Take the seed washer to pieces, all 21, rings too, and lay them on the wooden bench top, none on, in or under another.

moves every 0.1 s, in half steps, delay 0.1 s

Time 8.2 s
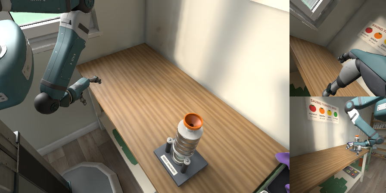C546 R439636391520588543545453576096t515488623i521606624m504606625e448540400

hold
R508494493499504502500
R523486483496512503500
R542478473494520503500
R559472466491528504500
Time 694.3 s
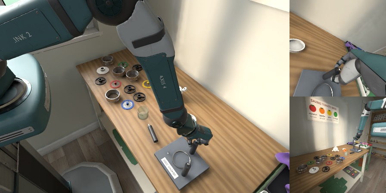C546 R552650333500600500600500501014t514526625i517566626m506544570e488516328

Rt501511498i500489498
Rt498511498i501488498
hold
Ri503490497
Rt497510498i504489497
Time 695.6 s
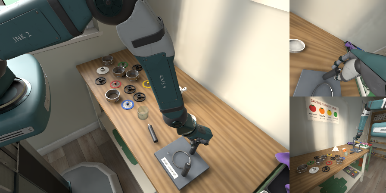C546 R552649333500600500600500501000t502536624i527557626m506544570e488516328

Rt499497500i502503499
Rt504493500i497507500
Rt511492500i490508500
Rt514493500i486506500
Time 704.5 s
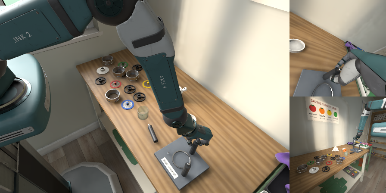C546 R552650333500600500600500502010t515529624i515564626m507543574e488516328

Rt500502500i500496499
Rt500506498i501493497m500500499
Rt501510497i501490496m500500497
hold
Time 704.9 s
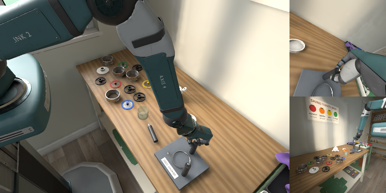C546 R552650333500600500600500502009t515529625i515562626m507543574e488516328

Ri501491498m500500497
Rm500500497
Rm500500497
hold
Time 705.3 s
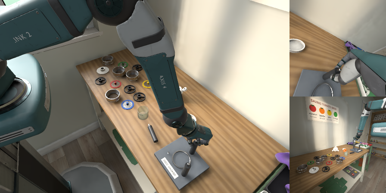C546 R552650333500600500600500502008t515530624i515562626m507543570e488517328

Rm500500497
R500496500
R501492498m500500497
R501490498
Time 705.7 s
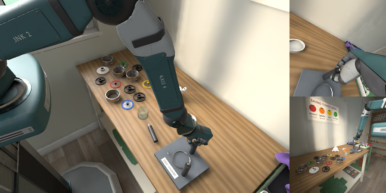C546 R553649333500600500600500502008t515530624i515562626m507543566e488516328

R500490500m500501498
R500490500
R500488500
R500488500m500501498
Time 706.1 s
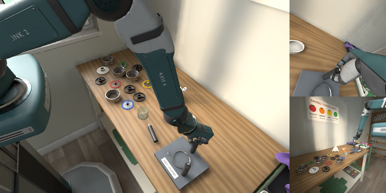C546 R553647333500600500600500501008t515530624i515562626m507544564e487515328

R500490500
hold
R500498500
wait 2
R506498501
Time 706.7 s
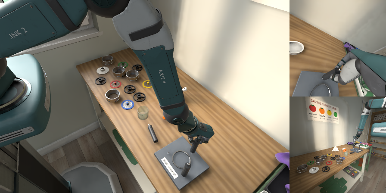C546 R553646333500600500600500501009t515530624i515562626m507545562e486513328

R515496501
R527496505500498500500
R536496506
R545498504
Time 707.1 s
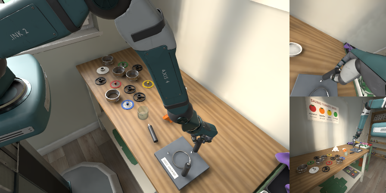C546 R557645334500600500600500502009t515530624i515562626m507545562e487514328

R550502500
R554508497
R554512497
R554514497
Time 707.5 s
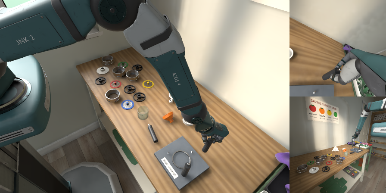C546 R567646334499600500600501502009t515530624i515562626m507545562e489519328

R549516497
R533524498
R516530500501500498500
R505526498
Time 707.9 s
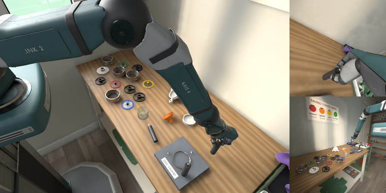C546 R576650333499600500600501502009t515530624i515562626m507545562e492528328

R503518499
hold
hold
R500500500
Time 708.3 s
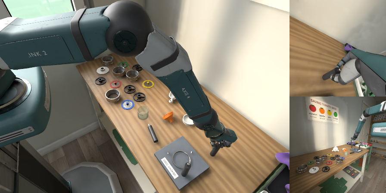C546 R576654333500600500600500502009t515530624i515562626m507545562e493532328

hold
R500500500500500500500
hold
R500500500
R500504500
R500506500
R500508500
R500506500
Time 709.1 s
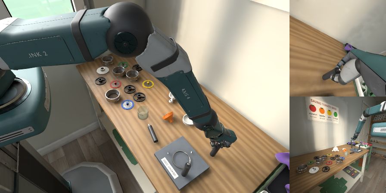C546 R576654333500600500600500502009t515530624i515562626m507545562e493533328

R500506500
R500504500
R498506499
R500500500
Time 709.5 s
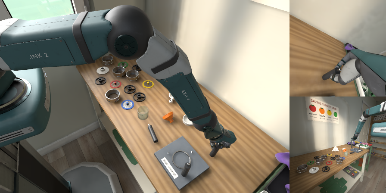C546 R576656333500600500600500502009t515530624i515562626m507545562e493534328

hold
R500500500
hold
hold
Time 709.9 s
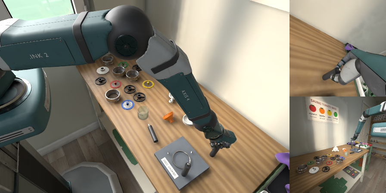C546 R576656333500600500600500502008t515530624i515562626m507545562e493534328

hold
hold
R500500504
R500500509500498500500
R500500513
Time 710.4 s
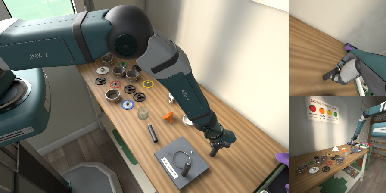C546 R576656334500600500600500502008t515530624i515562626m507545562e493534328

R500500513500498500500
R498500512
R498500512500498500500
R500502513
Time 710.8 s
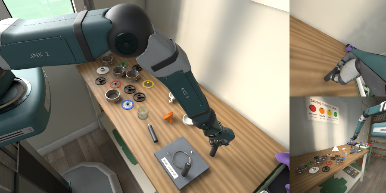C546 R576656336500600500600500503008t515530624i515562626m507545562e493534329

R500502513500498500500
R498502512500498500500
R498502512500498500500
R498502512500498500500
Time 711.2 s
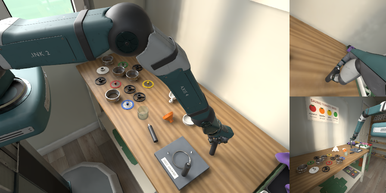C546 R576656338500600500600500505008t515530624i515562626m507545562e493534331

R498504512500498500500
R499504511500498500500
R500506512
R500506513500498500500
